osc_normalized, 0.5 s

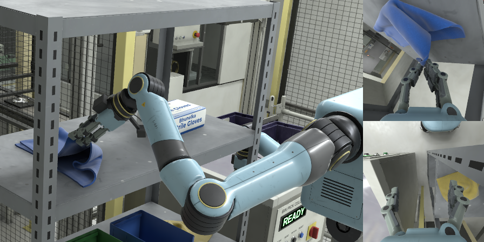R 515 -241 1100, 0 0 -100, 0 100 0, 104. L 523 546 1482, 71 25 -66, -61 68 -40, 3. Camera -530 1491 2004, 58 -75 -31, -77 -64 10

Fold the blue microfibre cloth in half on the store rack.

[0.000, 0.001, 0.000, 0.000, 0.000, 0.000, -1.00, 0.310, -0.440, 0.173, 0.055, -0.187, -0.075, 1.00]
